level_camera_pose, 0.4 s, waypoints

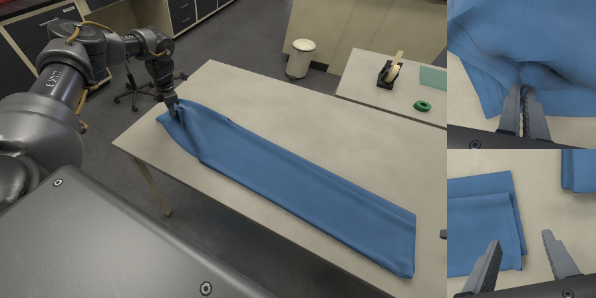R 531 485 120, 13 97 22, 87 -1 -50, 50. L -212 577 644, 0 100 0, 48 0 -88, 5. Base. Head 30 52. Camera 626, 0 79 62, 100 0 0
R633621280513597522587499450050 L447644411500600500548500412005 B500500500 E500500

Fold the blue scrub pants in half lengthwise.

L442642414500600501527501404005
